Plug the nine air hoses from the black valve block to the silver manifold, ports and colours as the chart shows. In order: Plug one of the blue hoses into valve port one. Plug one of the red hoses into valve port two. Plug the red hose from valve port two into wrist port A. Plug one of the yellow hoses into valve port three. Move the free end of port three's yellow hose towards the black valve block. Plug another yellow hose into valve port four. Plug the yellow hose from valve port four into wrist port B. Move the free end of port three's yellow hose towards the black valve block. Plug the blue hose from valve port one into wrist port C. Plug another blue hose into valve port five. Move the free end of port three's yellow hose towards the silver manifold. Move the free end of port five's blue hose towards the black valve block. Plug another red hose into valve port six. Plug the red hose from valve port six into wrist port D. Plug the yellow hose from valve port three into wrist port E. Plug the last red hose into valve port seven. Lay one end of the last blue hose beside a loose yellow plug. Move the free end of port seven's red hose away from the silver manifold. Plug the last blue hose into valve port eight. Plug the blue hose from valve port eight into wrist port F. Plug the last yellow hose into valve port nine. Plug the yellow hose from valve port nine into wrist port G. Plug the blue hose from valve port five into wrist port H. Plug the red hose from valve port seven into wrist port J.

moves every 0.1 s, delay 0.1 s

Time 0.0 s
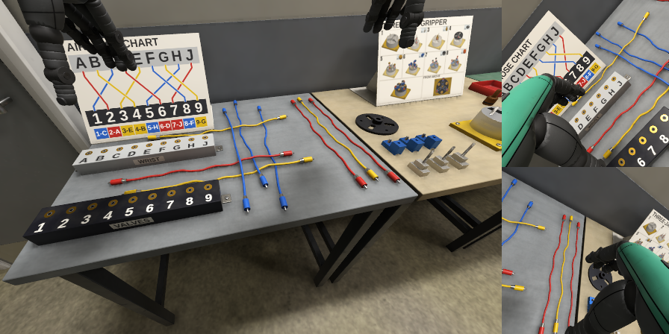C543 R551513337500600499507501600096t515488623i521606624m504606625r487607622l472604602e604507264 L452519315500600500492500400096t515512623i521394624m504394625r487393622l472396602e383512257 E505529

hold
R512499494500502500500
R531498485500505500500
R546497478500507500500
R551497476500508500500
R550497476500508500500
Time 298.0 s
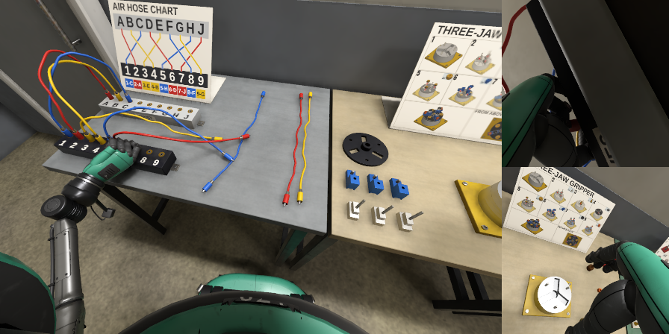C555 R630513283500600500557500582096t515488623i521606624m504606625r487607622l472604602e616508189 L404604347469504595406514469002t516465606i521442609m507455562r490456555l478458550e434601221 E505548

hold
hold
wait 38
L500492500498500500500e491497495
L500486500495500500500e477493489
L500484500489500500500e464488486
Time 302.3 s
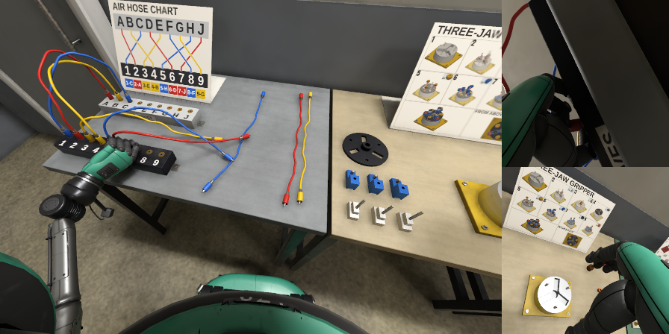C555 R630513283500600500557500582096t515488623i521606624m504606625r487607622l472604602e616508189 L404602347469507595406513469002t516465606i521442609m507455562r490456555l478458550e430600219 E505548

L500488501485500500500e457484489
L500489501482500500500e455481494
L500491501482500500500e457480500
L501491502482500499500e463482506
L501492502483500499500
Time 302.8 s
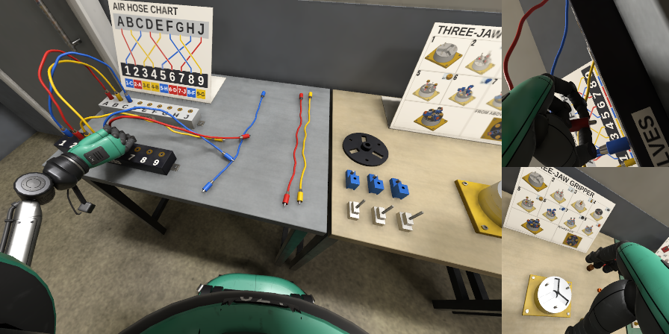C555 R630513283500600500557500582096t515488623i521606624m504606625r487607622l472604602e616508189 L404597348469536588406502466002t516465606i521442609m507455562r490456555l478458550e409591217 E505548

L500494501488499499500
hold
hold
hold
hold
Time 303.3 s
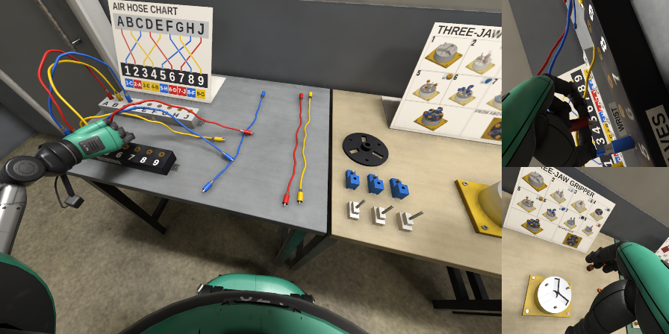C555 R630513283500600500557500582096t515488623i521606624m504606625r487607622l472604602e616508189 L404596347469543585406500465002t516465606i521442609m507455562r490456555l478458550e405589219 E505548

hold
hold
hold
hold
hold
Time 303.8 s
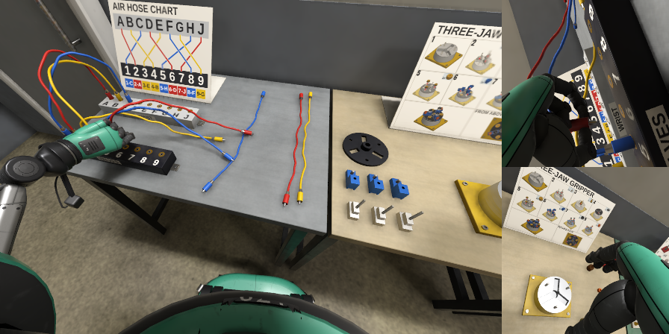C555 R630513283500600500557500582096t515488623i521606624m504606625r487607622l472604602e616508189 L404596347469543585406500465002t516465606i521442609m507455562r490456555l478458550e405589219 E505548

hold
hold
hold
hold
hold
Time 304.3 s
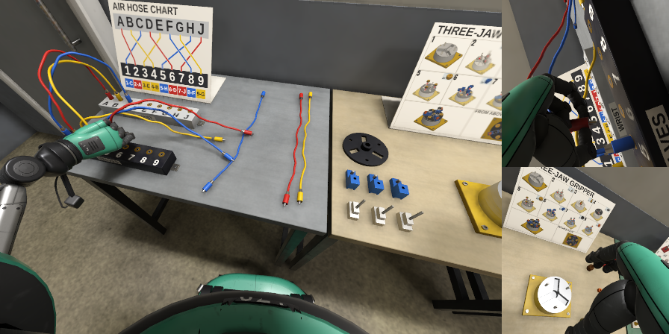C555 R630513283500600500557500582096t515488623i521606624m504606625r487607622l472604602e616508189 L404596347469543585406500465002t516465606i521442609m507455562r490456555l478458550e405589219 E505548

hold
hold
hold
hold
hold
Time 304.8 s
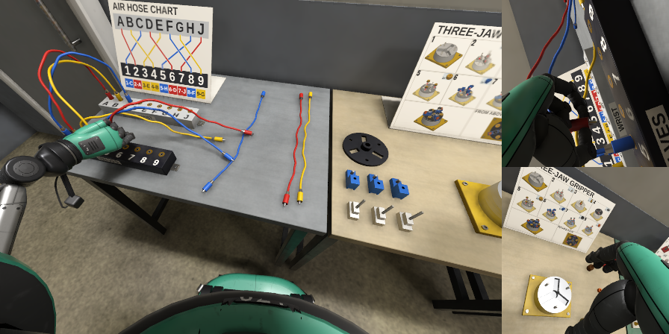C555 R630513283500600500557500582096t515488623i521606624m504606625r487607622l472604602e616508189 L404596347469543585406500465002t516465606i521442609m507455562r490456555l478458550e405589219 E505548

hold
hold
hold
hold
hold
